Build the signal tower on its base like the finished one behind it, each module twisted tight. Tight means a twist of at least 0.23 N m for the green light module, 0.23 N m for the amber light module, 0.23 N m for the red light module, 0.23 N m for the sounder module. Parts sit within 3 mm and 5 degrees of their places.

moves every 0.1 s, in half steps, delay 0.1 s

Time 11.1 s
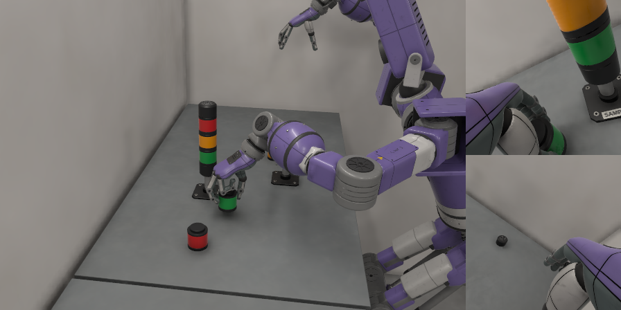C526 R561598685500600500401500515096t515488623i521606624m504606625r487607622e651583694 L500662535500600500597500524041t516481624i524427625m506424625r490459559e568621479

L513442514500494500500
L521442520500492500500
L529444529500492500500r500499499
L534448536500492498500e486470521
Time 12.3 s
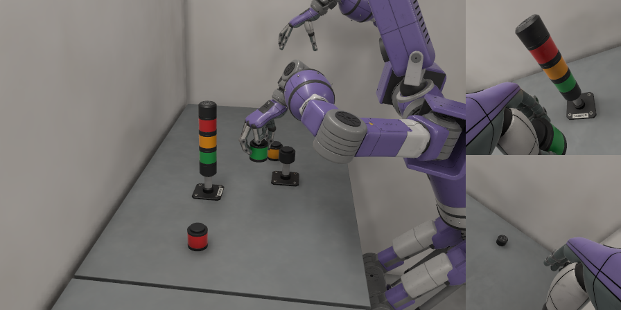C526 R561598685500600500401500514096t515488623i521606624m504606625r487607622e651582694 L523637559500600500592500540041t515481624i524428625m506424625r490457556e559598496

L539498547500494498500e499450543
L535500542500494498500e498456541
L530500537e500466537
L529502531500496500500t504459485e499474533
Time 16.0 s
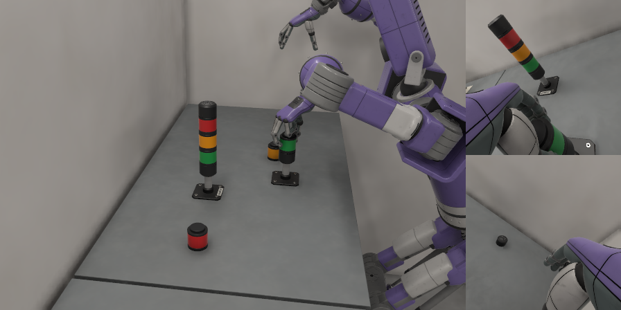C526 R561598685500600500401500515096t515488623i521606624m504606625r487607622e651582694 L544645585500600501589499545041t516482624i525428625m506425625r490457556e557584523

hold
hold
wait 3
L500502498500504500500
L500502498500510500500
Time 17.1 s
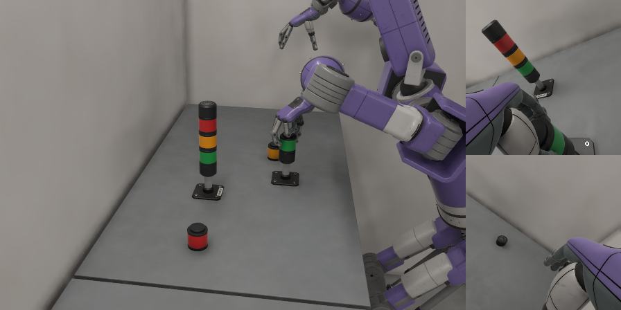C526 R561598685500600500401500515096t515488623i521606624m504606625r487607622e651582694 L544645585500600500594500535041t517482624i525428625m506425625r490457556e557585520

L500504498500514500500
L500504498500514500500
L500504498500516500500
L500504498500516500500
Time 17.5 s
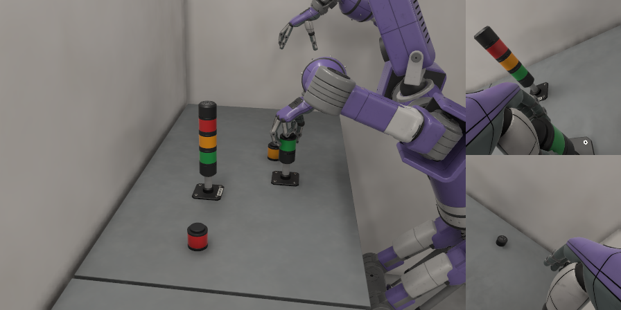C526 R561598685500600500401500514096t515488623i521606624m504606625r487607622e651582694 L544645585500600501597500525041t517482624i525428625m506425625r490457556e557585518

L500504498500514500500
L500504498500514500500
L500504498500514500500
L500504498500514500500
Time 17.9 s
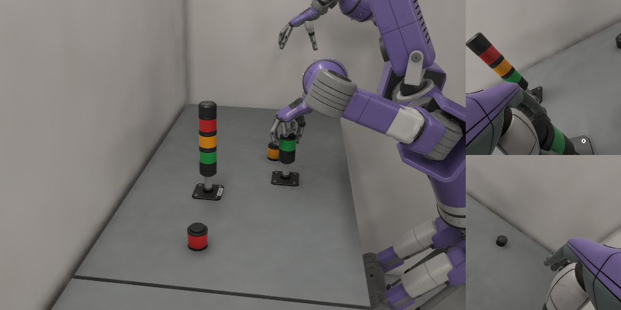C526 R561598685500600500401500515096t515488623i521606624m504606625r487607622e651582694 L544645585500600501599500515041t517482624i525428625m506425625r490457556e557586515

L500504498500514500500
L500504498500514500500
L500504498500514500500
L500504498500516500500
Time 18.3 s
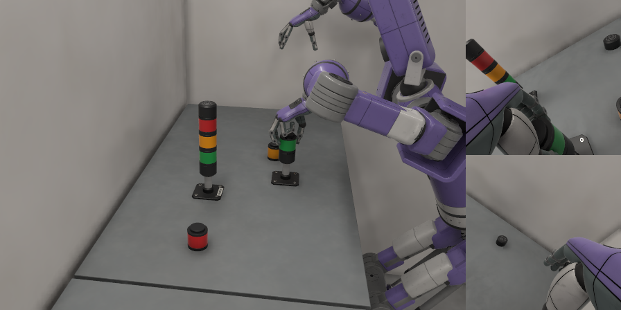C526 R561598685500600500401500514096t515488623i521606624m504606625r487607622e651582694 L544645585500600501600500505041t517482624i525428625m506425625r490457556e558587512

L500504498500516500500
L500504498500514500500
L500504498498514500500t501459484m500520493
L500504498498514500500
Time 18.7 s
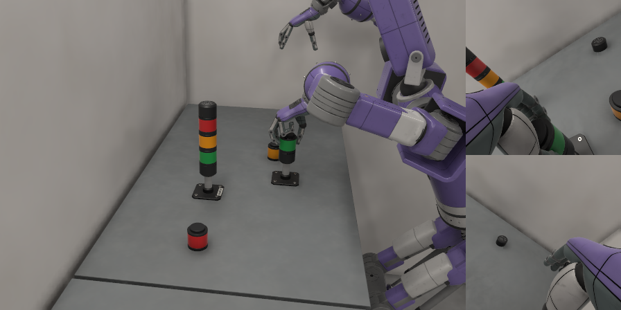C526 R561598685500600500401500515096t515488623i521606624m504606625r487607622e651582694 L544645585500600500600500494041t517482624i525428625m506425625r490457556e558588509

L497504497500514500500
L497502497500514500500
L500504498500514500500
L500504498500514500500
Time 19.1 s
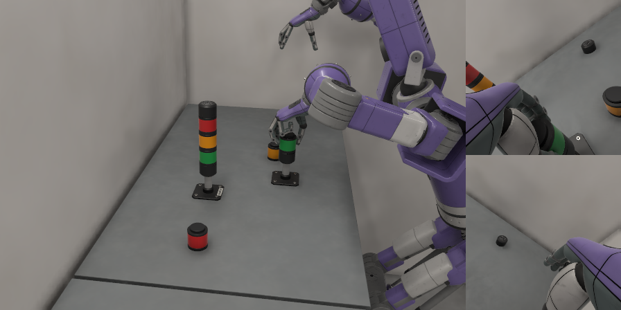C526 R561598685500600500401500515096t515488623i521606624m504606625r487607622e651582694 L544645585500600500599500485041t517482624i525428625m507425625r490457556e558589507

L497504497500514500500
L497504497500514500500
L497504497500514500500
L497504497500516500500
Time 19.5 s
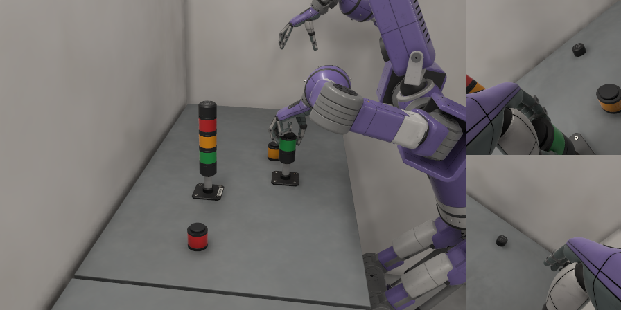C526 R562598685500600500401500515096t515488623i521606624m504606625r487607622e651582694 L544645585500600501597500475041t517482624i525428625m507425625r490457556e559590504

L497504497500516500500
L497504497500514500500
L497504497500514500500
L497504497500514500500
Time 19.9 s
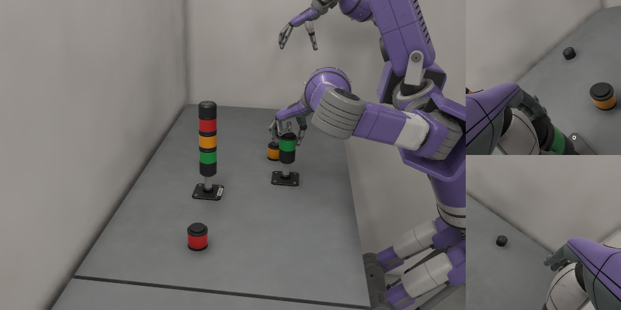C526 R561598685500600500401500515096t515488623i521606624m504606625r487607622e651582694 L545645585500600501593501464041t517482624i525428625m507425625r490457556e559592501

L497504497500514500500
L497504497500514500500
L497504497500514500500
L497504497500514500500
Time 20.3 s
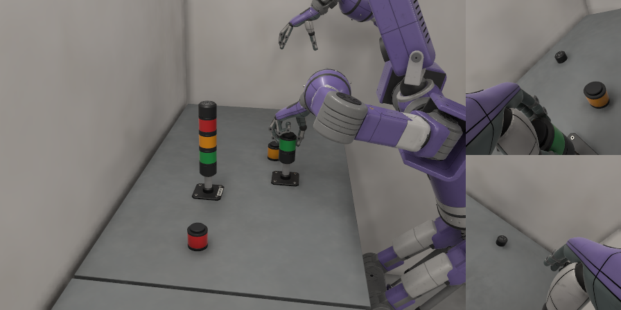C526 R561598685500600500401500515096t515488623i521606624m504606625r487607622e651582694 L545645585500600501589501454041t517482624i525428625m507425625r490457556e560594497

L497504497500514500500
L497504497498514500500
L497504497498514500500
L497504497500514500500
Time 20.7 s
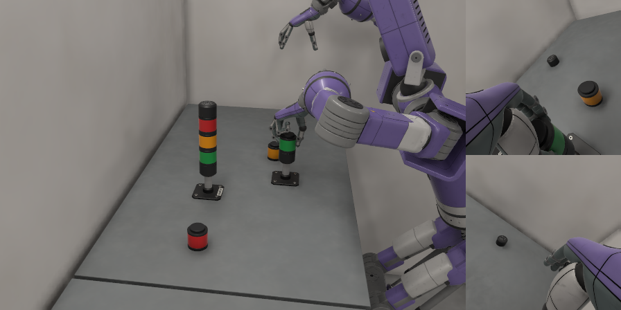C526 R561598685500600500401500515096t515488623i521606624m504606625r487607622e651582694 L545645585500600500583501445041t517482624i525428625m507425625r490457556e561595495

L497504497500514498500
L497504497500514498500
L497504497500514500500
L497504497500514500500
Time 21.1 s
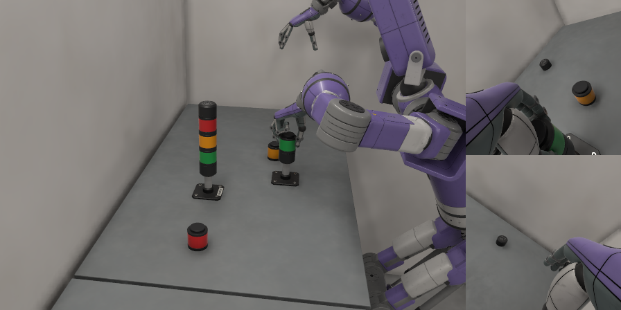C526 R561598685500600500401500514096t515488623i521606624m504606625r487607622e651582694 L545645585500600501577500436041t517482624i525428625m507425625r490457556e562596493

L497504497500514500500
L497504497500514500500t500459485
L497504497500514500500
L497506497500514500500
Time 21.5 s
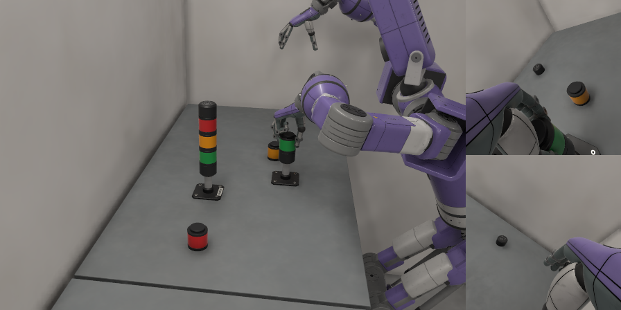C526 R561598685500600500401500515096t515488623i521606624m504606625r487607622e651582694 L545645585500600501570501429041t517482624i525428625m507425625r490457556e562598491

L497504497500512500500
L497504497500508500500
L497504497500506500500
L497504497498506500500
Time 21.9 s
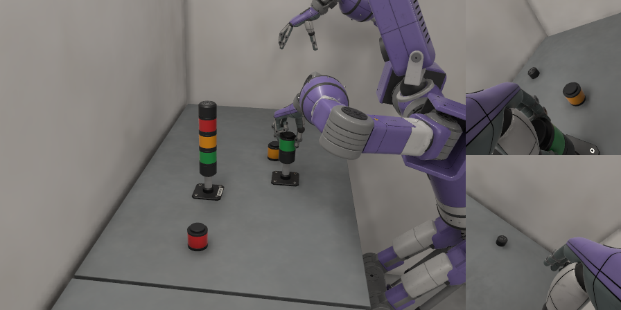C526 R561598685500600500401500515096t515488623i521606624m504606625r487607622e651582694 L545645585500600501566501424041t517482624i525428625m507425625r490457556e563599490

L497504497498506500500
L495504497500504500500
L495504497500504500500
L497504497500506500500
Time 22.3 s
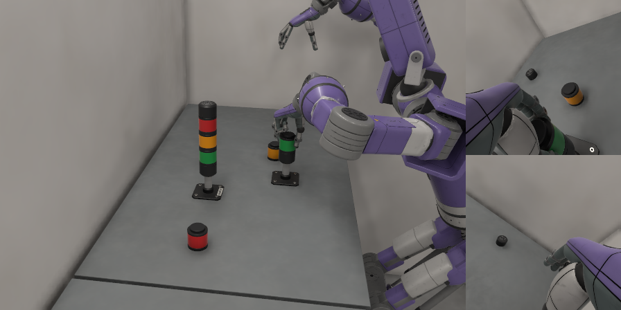C526 R562598685500600500401500515096t515488623i521606624m504606625r487607622e651582694 L545645585500600501563501422041t517482624i525428625m507425625r490457556e563599490

L497504497500506500500
L497504497500506500500
L497506497500506500500
hold
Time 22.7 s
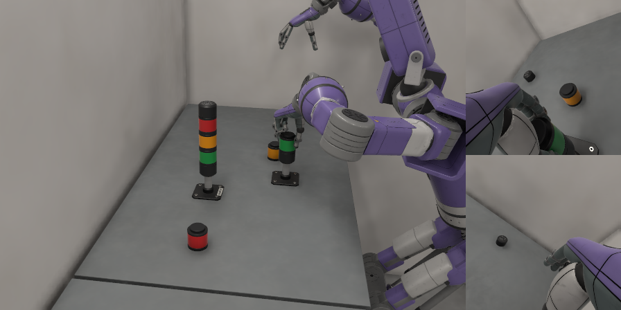C526 R561598685500600500401500515096t515488623i521606624m504606625r487607622e651582694 L545645585500600501560501420041t517482624i525428625m507425625r490457556e563600489

L495504497498506500500
hold
L497504497500506500500
L497506497500506500500
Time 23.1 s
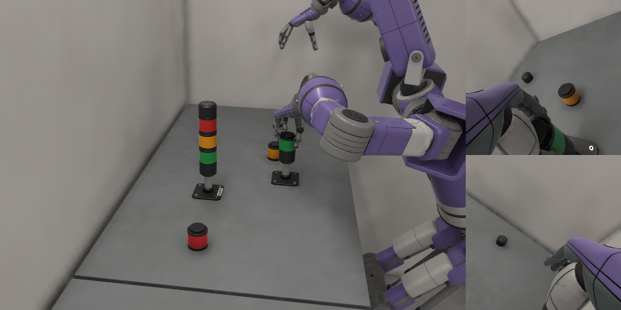C526 R562598685500600500401500515096t515488623i521606624m504606625r487607622e651582694 L545645585500600501557501418041t518482624i525428625m507425625r490457556e563600489

L497504497500506500500
L497504497500506500500t498459485
L498500500500500500500
hold
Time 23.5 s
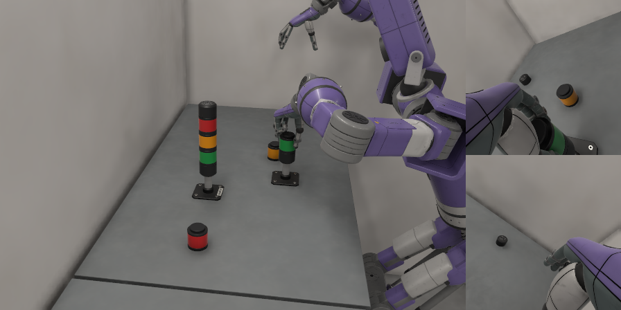C526 R561598685500600500401500515096t515488623i521606624m504606625r487607622e651582694 L545645585500600501555501417041t517482624i525428625m507425625r490457556e563600489

hold
L498500498
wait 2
L498500498500502500500
L498500498500504500500
L498500498500506500500
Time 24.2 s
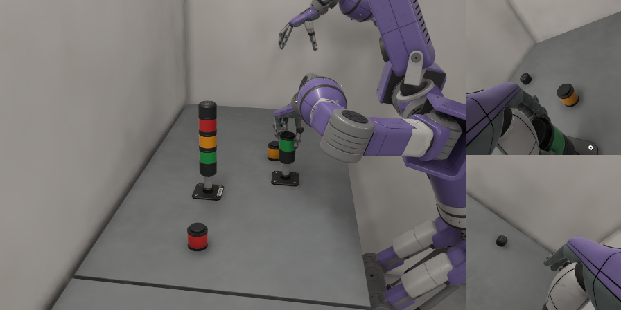C526 R561598685500600500401500515096t515488623i521606624m504606625r487607622e651582694 L545645585500600500556501417041t517482624i525428625m507425625r490457556e563600489

L498500498500506500500
L498500498500506500500
L498500498500506500500
L498500498500506500500
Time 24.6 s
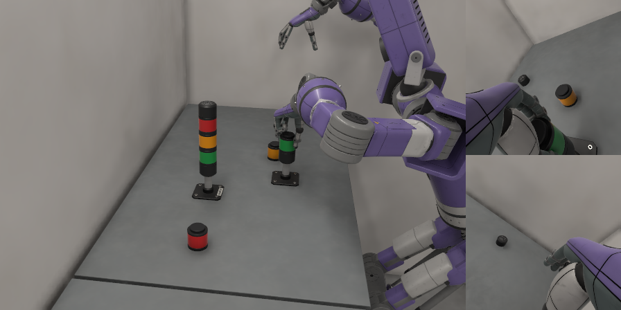C526 R561598685500600500401500515096t515488623i521606624m504606625r487607622e651582694 L545645585500600500553500415041t517482624i525428625m507425625r490457556e563600489

L498500498500506500500
hold
L498500500500504502500
Lt497459485
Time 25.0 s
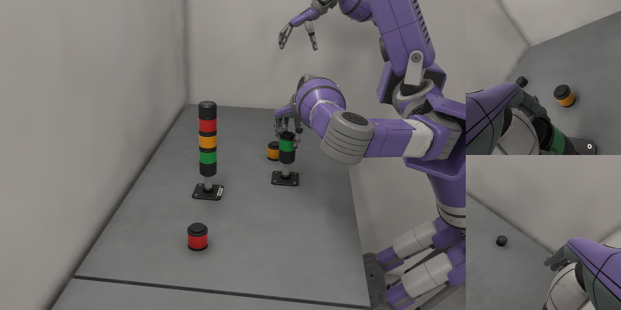C526 R561598685500600500401500515096t515488623i521606624m504606625r487607622e651582694 L545645585500600500551500414041t517482624i525428625m507425625r490457556e563601489

L498500498500504500500
hold
hold
L498500498500504500500
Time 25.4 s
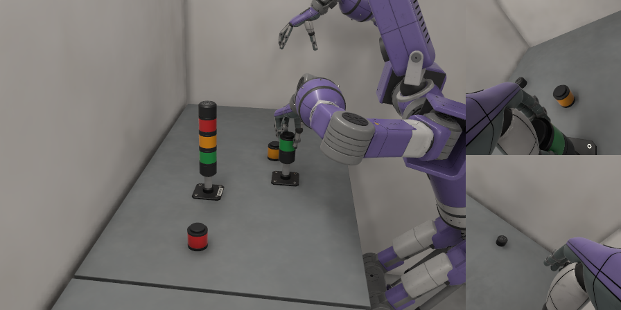C526 R561598685500600500401500515096t515488623i521606624m504606625r487607622e651582694 L545645585500600500550500413041t516482624i525428625m507425625r490457556e563601488

hold
hold
hold
L498500498500504500500
hold
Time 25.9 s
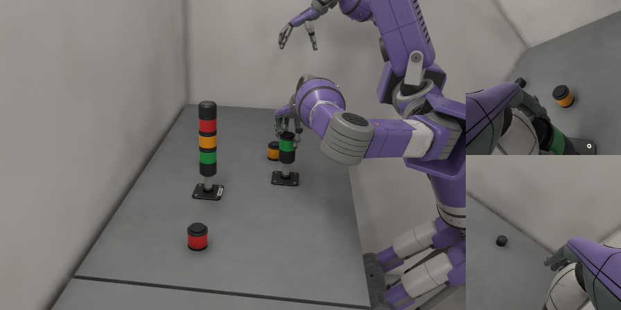C526 R561598685500600500401500515096t515488623i521606624m504606625r487607622e651582694 L545645585500600500549500413041t516482624i525428625m507425625r490457556e563601488

L498500498500504500500
L498500498500506500500
L498500498500506502500
L498500498500506502500
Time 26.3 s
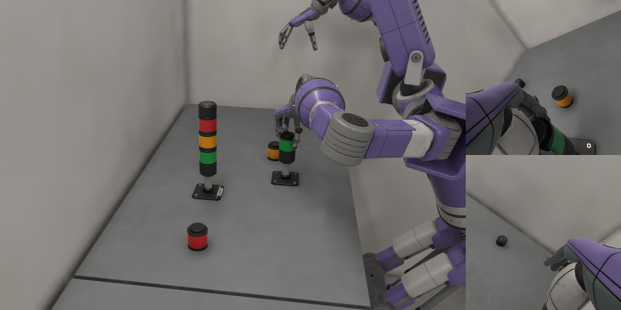C526 R561598685500600500401500515096t515488623i521606624m504606625r487607622e651582694 L545645585500600501546501411041t516482624i525428625m507425625r490457556e563602488

L498500498500506500500
L498500498500506500500
L500500498500506500500
L498500498500506500500
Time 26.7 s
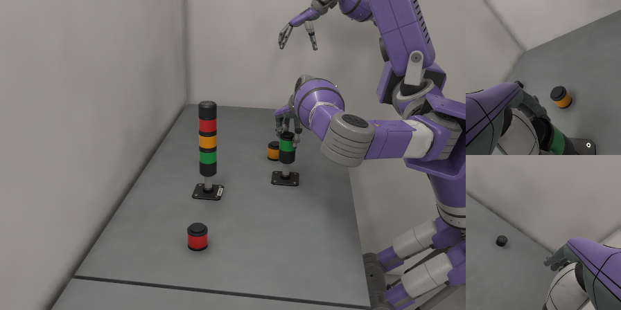C526 R561598685500600500401500515096t515488623i521606624m504606625r487607622e651582694 L545645585500600501543501410041t516482624i525428625m507425625r490457556e563602488

L498500498500506500500
hold
L500500500500500500500
hold
